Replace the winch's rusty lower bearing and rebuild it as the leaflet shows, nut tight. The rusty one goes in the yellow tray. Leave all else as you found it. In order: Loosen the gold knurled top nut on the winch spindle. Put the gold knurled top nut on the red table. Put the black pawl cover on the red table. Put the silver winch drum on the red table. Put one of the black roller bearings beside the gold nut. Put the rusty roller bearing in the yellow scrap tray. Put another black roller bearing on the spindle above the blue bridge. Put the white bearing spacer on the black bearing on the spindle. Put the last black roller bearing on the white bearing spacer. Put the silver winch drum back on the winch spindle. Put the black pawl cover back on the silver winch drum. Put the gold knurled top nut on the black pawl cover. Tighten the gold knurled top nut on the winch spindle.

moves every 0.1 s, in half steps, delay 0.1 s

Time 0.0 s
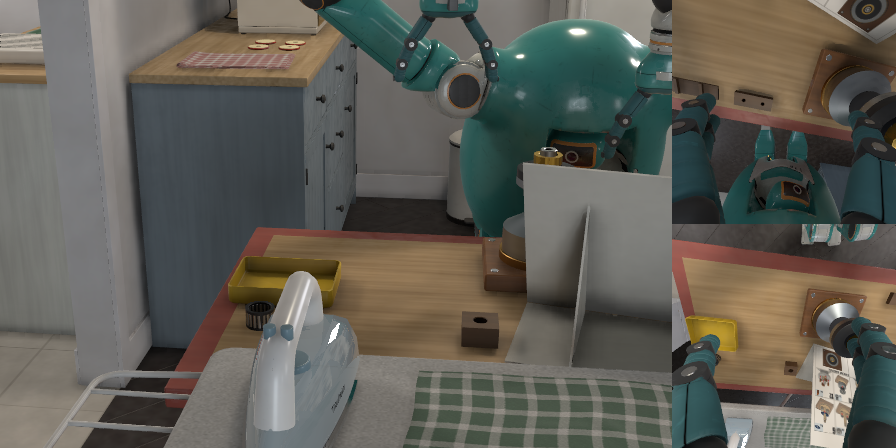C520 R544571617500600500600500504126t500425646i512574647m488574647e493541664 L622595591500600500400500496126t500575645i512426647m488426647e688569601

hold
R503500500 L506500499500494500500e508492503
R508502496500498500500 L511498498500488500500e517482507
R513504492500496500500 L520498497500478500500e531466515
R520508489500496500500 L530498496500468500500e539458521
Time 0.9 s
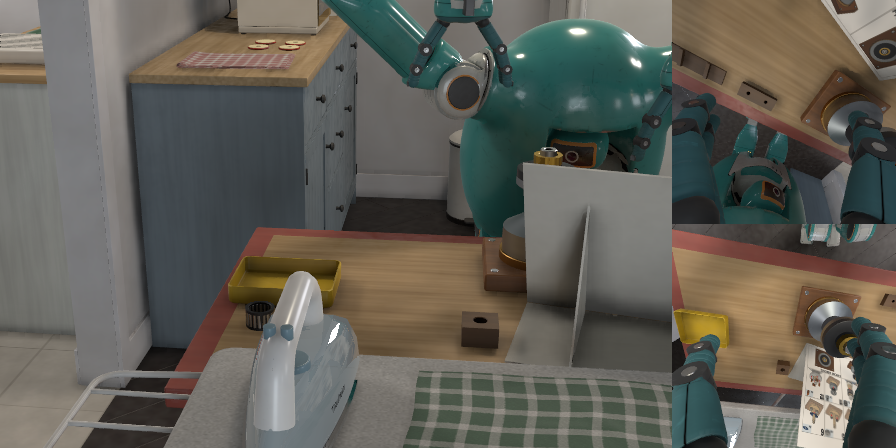C520 R550572614500600500600500509126t500425646i512574647m488574647e497537663 L631594590500600500407500463126t500575645i512426647m488426647e699558607

R521504488500494500500 L533494494500462500500e533478523
R521506488500494500500 L535494493500464500500e527490517
R521506488498496499500 L533496492500464500500
R521506491498496499500 L532496493500462500500
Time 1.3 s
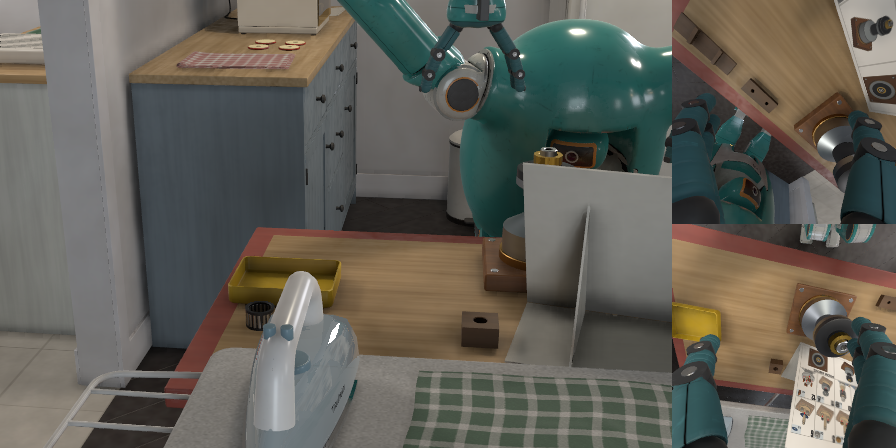C520 R554574611499600500599500513126t500425646i512574647m488574647e502533662 L638593588500600500421500438126t500575645i512426647m488426647e706552613

R521504491500494500500 L533496494500462500500
R521506491 L533494494500462500500
R523506489500496500500e512496484 L531494495500464500500
R521506488500494500500e509500480 L525498496500464500500
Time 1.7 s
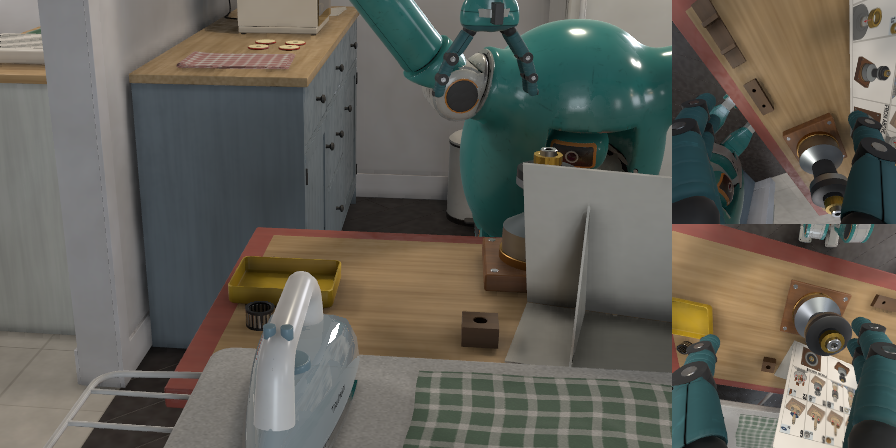C520 R559575609499600500599501516126t500425646i512574647m488574647e506530660 L645592587500600500443500418126t500575645i512426647m488426647e711551616

R521506488e510498483 L518500496500462500500
R523506489498496499500e512496484 L513502495500462500500
R523504489498494499500e512496484 L511502495500462500500
R521504488500494500500e514498483 L510502497500464500500
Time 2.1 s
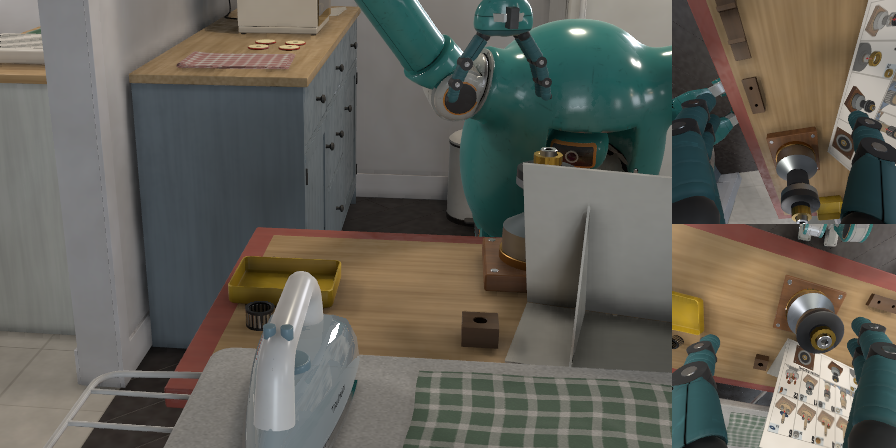C520 R564576607500600500598500520126t500425646i512574647m488574647e508530656 L649592586500600500468500405126t500575645i512426647m488426647e714551618

R521506488500496500500e516498482 L510502497500464500500
R521508488500496500500e513498482 L511504495500462500500
R521506488501494498500e513498482 L509502494500462500500
R521506488501494498500e513500482 L509504494500464500500
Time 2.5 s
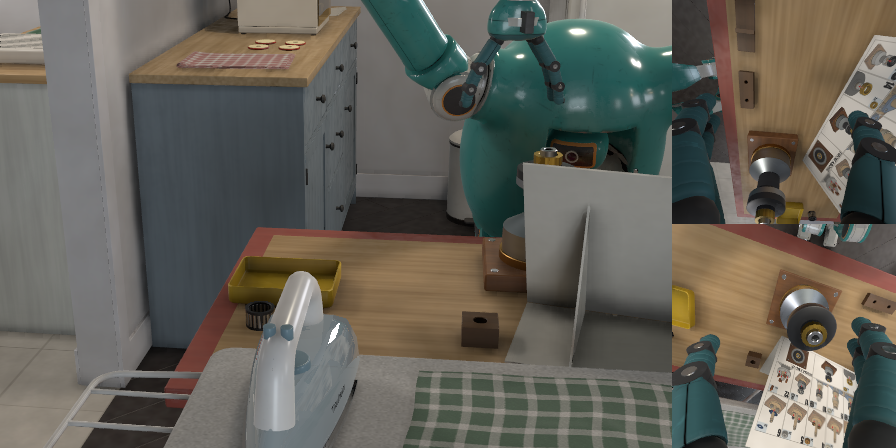C520 R569577604500600500597500523126t500425646i512574647m488574647e511529652 L651592585500600500496500400126t500575645i512426647m488426647e716550620

R520506489500496500500e513500482 L511504495500464500500
R521506491500496500500e513500482 L511502495500462500500
R523506489498496499500e513502482 L511502495500462500500
R523506489498494499500e514502483 L511504495500464500500
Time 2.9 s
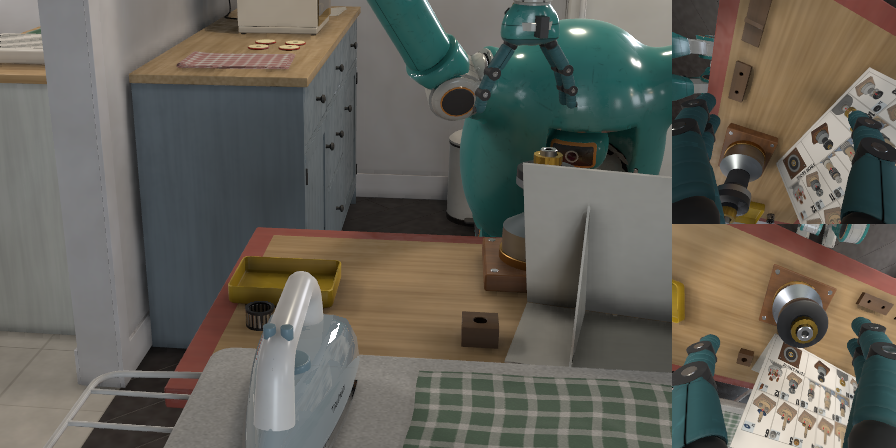C520 R573579602500600501596500527126t500425646i512574647m488574647e515529648 L654593584500600500525500403126t500575645i512426647m488426647e717549621

R523506489500494500500e514504480 L510502497500464500500
R521506488500496500500e510508475 L510502497500462500500
R521508488500496500500e506516467 L511502495500462500500
R521508488500494500500e503526461 L511502495500464500500
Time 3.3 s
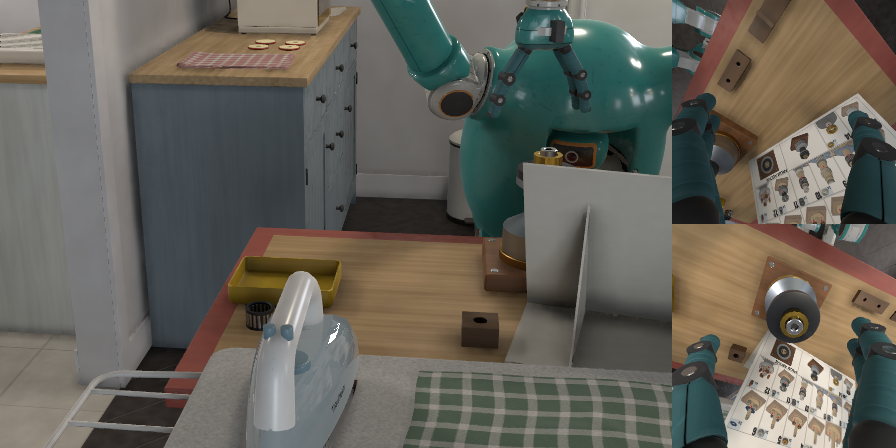C520 R578580599500600500595500530126t500425646i512574647m488574647e518530643 L656594583500600500551500414126t500575645i512426647m488426647e718549622

R519506491e502530460 L508502496500468500500
R515504493500498500500e500530466 L507502497500474500500
R508502496500498500500e499520477 L504500498500484500500
Re498510489
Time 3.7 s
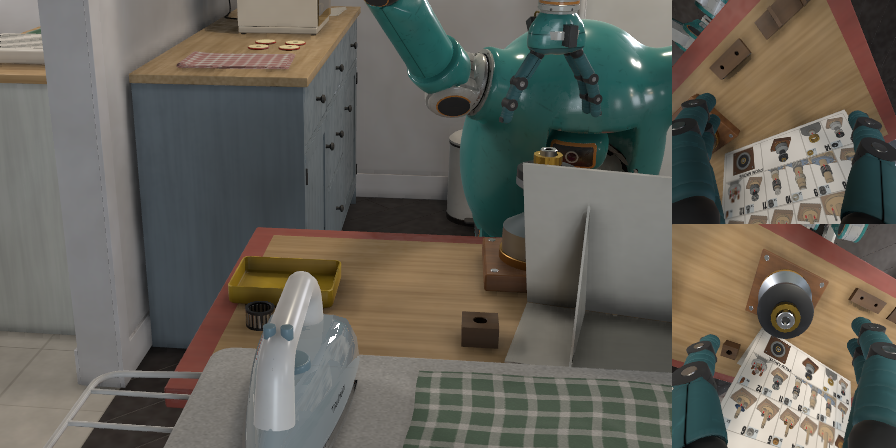C520 R582581597500600500594500533126t500425646i512574647m488574647e518536635 L658594582500600500569500427126t500575645i512426647m488426647e719548623

hold
hold
Rt500501500i500499500m500499500
R500502500500508500500t500509500i500491500m500491500
R500504500500518500500t500512500i500488500m500488500
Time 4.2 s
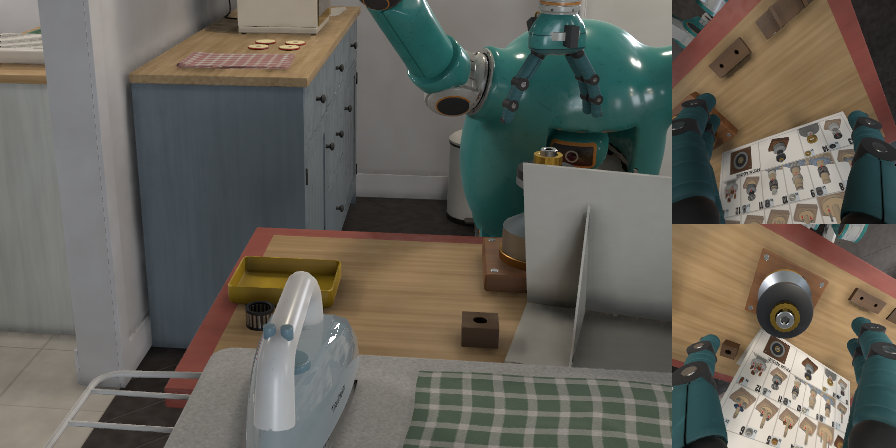C520 R582581597500600500594500533126t500425646i512573647m488573647e518537633 L658594582500600500570500428126t500575645i512426647m488426647e719548623

R500504500500528500500t500511499i500489499m500489499
R500506500500534500500t500508499i500490499m500490499
R500506500500538500500t500506500i500489500m500489500
R500506500500538500500t500506500i500488500m500488500
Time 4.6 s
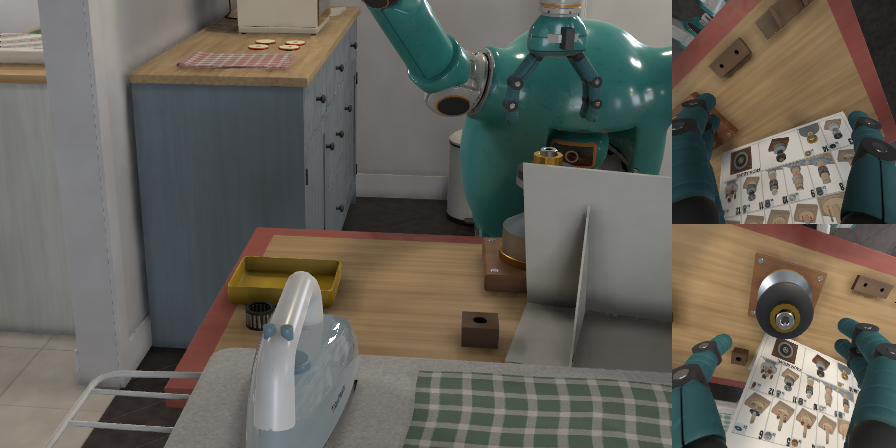C520 R582582597500600500599500515103t500439645i512559647m488559647e518536634 L658594582500600500569500428126t500575645i512426647m488426647e719548623

R500506500500538500500t500506500i500488500m500488500e499500502
R500506500500540500500t500507500i500488500m500488500
R500506500500540500500t500508500i500495500m500495500
R500506500500538500500t500509500i500495500m500495500e498502499
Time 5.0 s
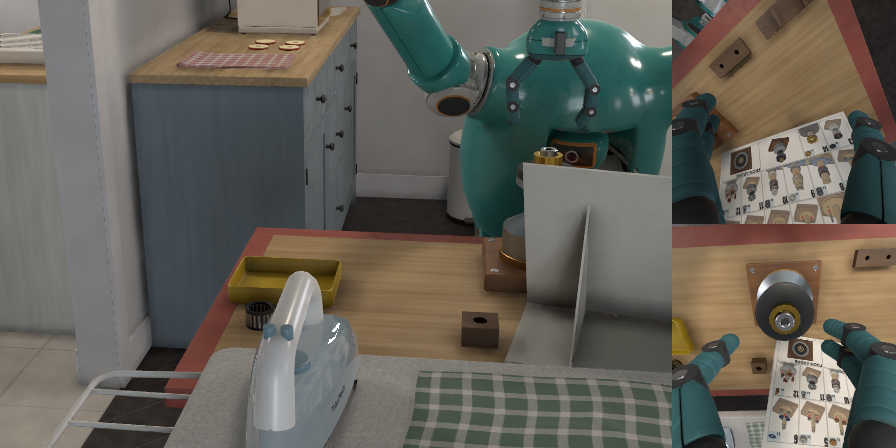C520 R582584597500600500599500485081t500447646i512544646m488544646e518536635 L658594582500600500569500428126t500575645i512426647m488426647e719548623

R500506500500538500500t500509500
R500506500500538500500t500499500i500497500m500497500
R502506501500538500500t500509499i500489499m500489499
R502506501500538500500t500504500i500499500m500499500e497502500
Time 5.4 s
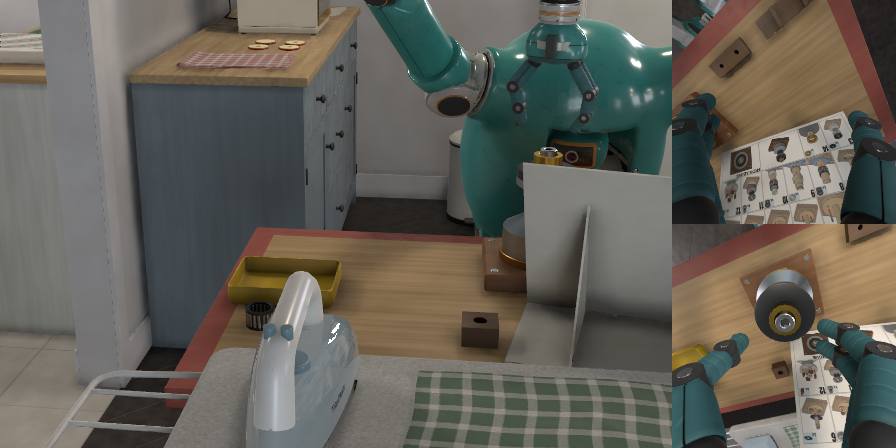C520 R582585597500600500590500457068t500455646i512540647m488540647e518535635 L658594582500600500569500428126t500575645i512426647m488426647e719548623

R500506500500538500500t500510499i500495499m500495499
R498506499500538500500t500500501i500505500m500505500
R500506500500538500500t500498500
R499506502500538500500i500504501m500504501
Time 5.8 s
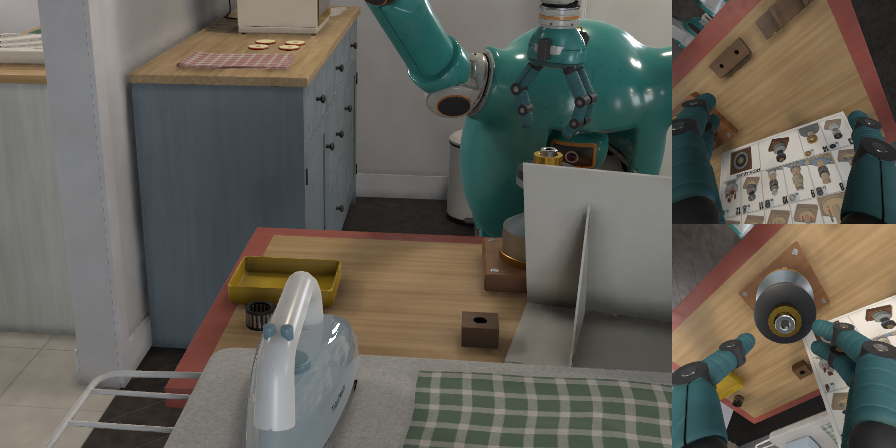C520 R582586597500600500574500432056t500462645i512535646m488535646e518535636 L658594582500600500569500428126t500575645i512426647m488426647e719548623

R499506502500538500500t500499500e497502500
R500506500500538500500
R500508500500538500500
R500506500500538500500e498500499
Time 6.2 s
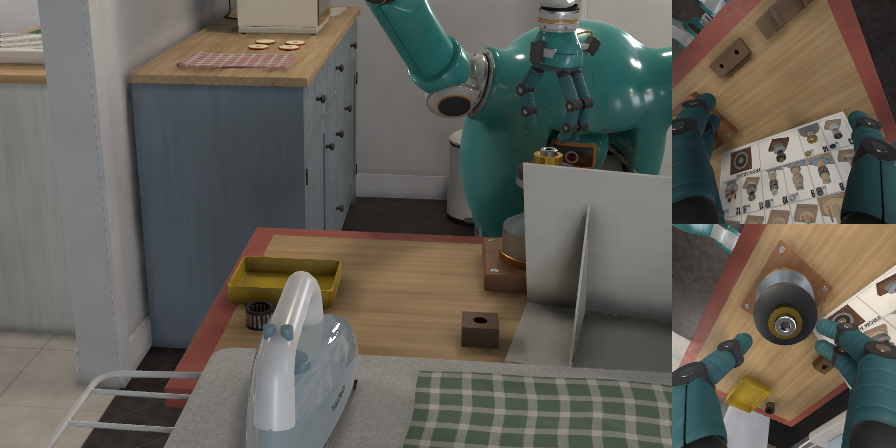C520 R582588597500600501551500414063t500459646i512540647m488540647e518535636 L658594582500600500569500428126t500575645i512426647m488426647e719548623

R500506500500538500500
R500508500500538500500
R500506500500540500500e498502499
R501504498500540500500
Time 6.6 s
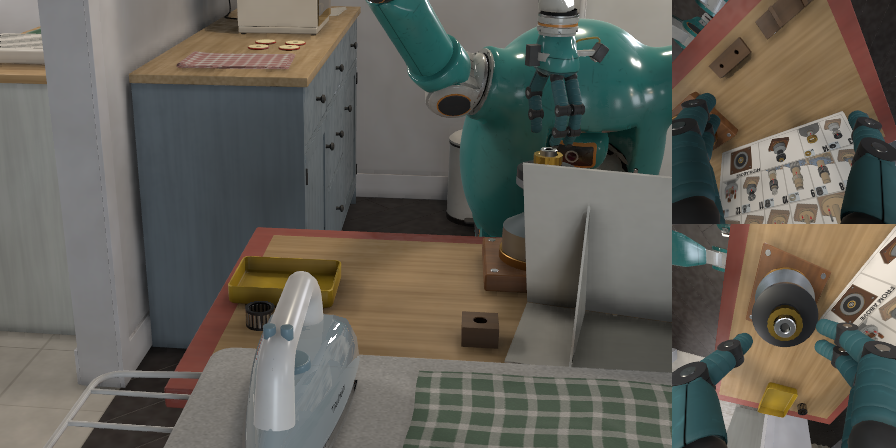C520 R582589597500600501524501403063t500459646i512539647m488539647e518534636 L658594582500600500569500428126t500575645i512426647m488426647e719548623

R501506498500538500500e500504497
R501506498500538500500
R500506500500538500500
R500506500500538500500e498502499
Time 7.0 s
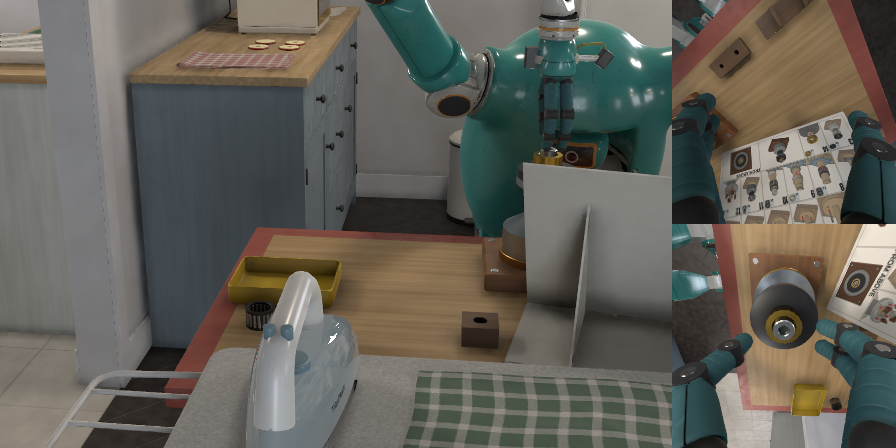C520 R582591597500600501494501400063t500459646i512539647m488539647e518535636 L658594582500600500569500428126t500575645i512426647m488426647e719548623

R500506500500538500500
R500506500500538500500e497504498
R502506501500538500500
R500506500500538500500e498502499
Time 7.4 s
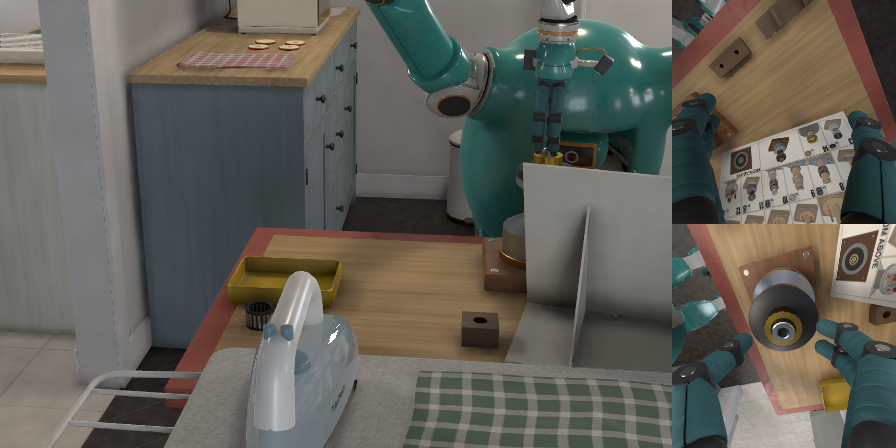C520 R582592597500600500465500406063t500459646i512539647m488539647e518535636 L658594582500600500569500428126t500575645i512426647m488426647e719548623

R500504500499538502500
R500506500500538500500
R500506500500538500500e497500500
R499506502500538500500
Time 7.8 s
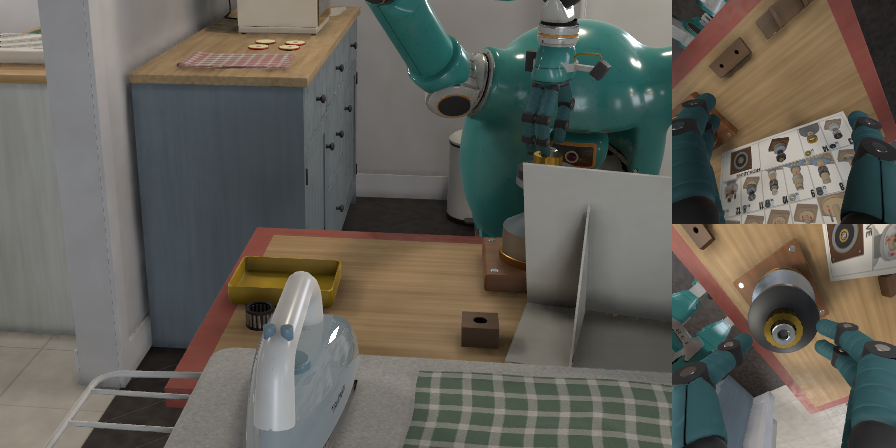C520 R582593597500600500439500420063t500459646i512539647m488539647e518535636 L658594582500600500569500428126t500575645i512426647m488426647e719548623

R499508502500538500500
R500508500500538500500e499502502
R500506500500538500500e498504499
R500506500500538500500
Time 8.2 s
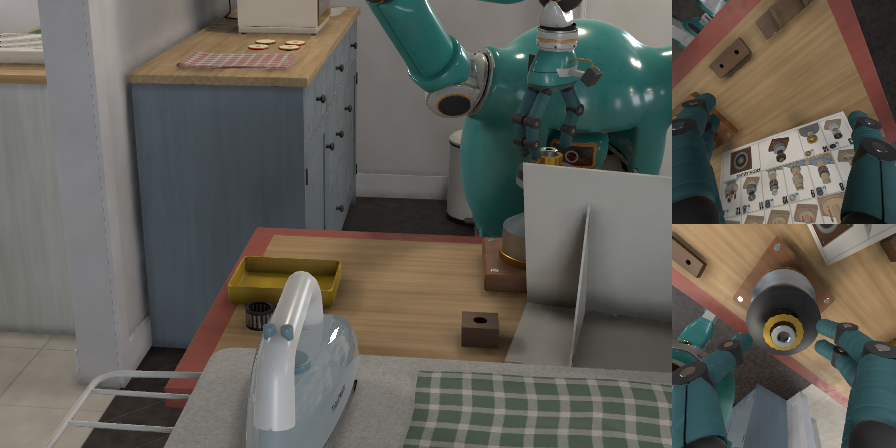C520 R582595597500600500419500441063t500459646i512539647m488539647e518535636 L658594582500600500569500428126t500575645i512426647m488426647e719548623

R500506500500538500500e498500499
R502506501500538500500
R500506500500538500500e498502499
R500506500500538500500
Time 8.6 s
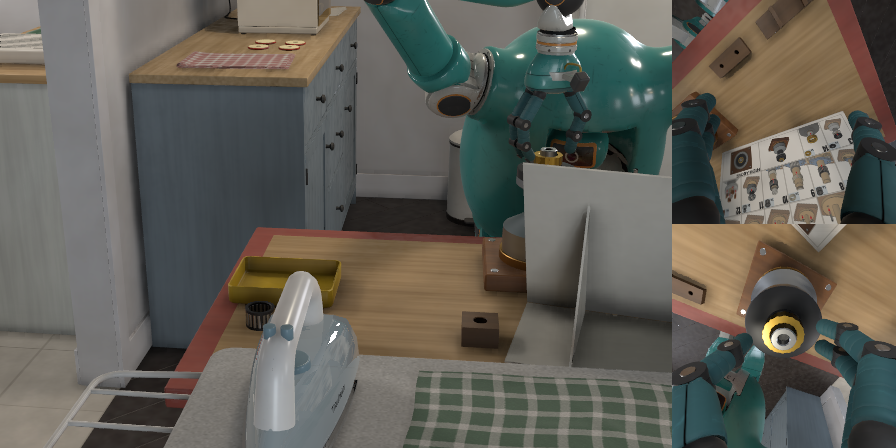C520 R582596597500600500405500467063t500459646i512539647m488539647e518535636 L658594582500600500569500428126t500575645i512426647m488426647e719548623

R500504500500530500500
R500502500500522500500e498502499
R500502500
hold
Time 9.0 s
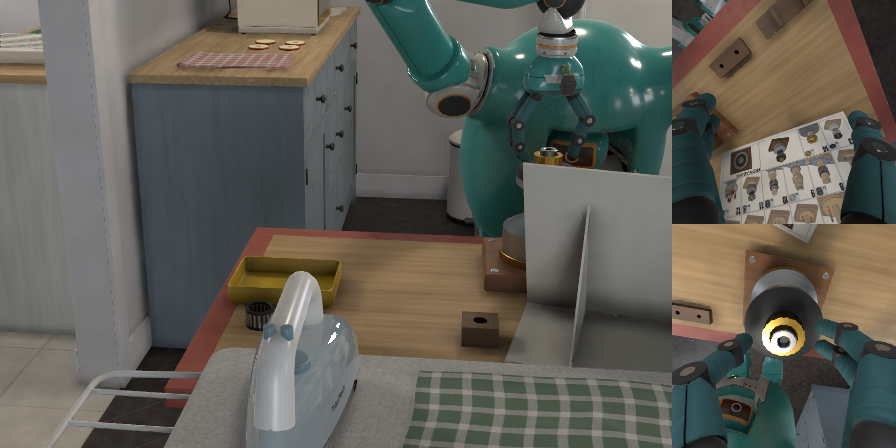C520 R582597597500600500400500490063t500459646i512539647m488539647e518535636 L658594582500600500569500428126t500575645i512426647m488426647e719548623

hold
R500508500t500504500i500496500m500496500
R500514500i500497500m500497500
R500510500t500514498i500490499m500490499
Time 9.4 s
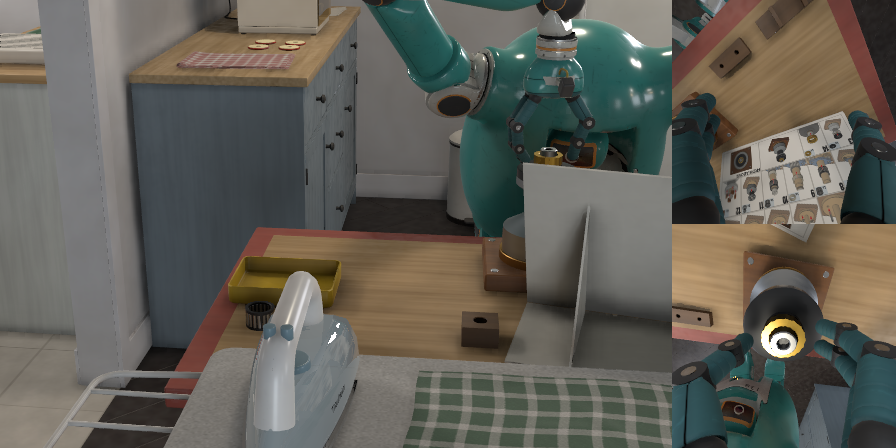C520 R582598597500600500400500491060t500461646i512538647m488538647e518536635 L658594582500600500569500428126t500575645i512426647m488426647e719548623

Rt500503500i500497500m500497500
Rt500513497i500489498m500489498
Rt500496501i500502500m500502500
Rt500499500i500497500m500497500
